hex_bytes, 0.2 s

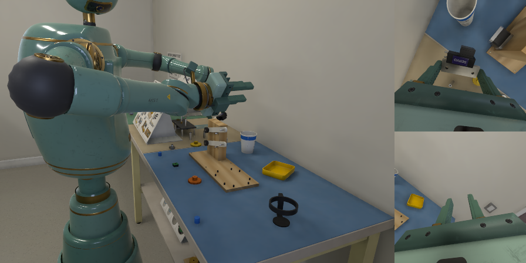R 129 122 743, 87 0 49, 29 -82 -50, 36. L 101 334 1311, 31 95 5, -68 26 -69, 83. Base. Camera 486, 1 30 95, 100 -2 0

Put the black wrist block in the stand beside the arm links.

800800800800800800ACF80080080080080080050470364E8C3
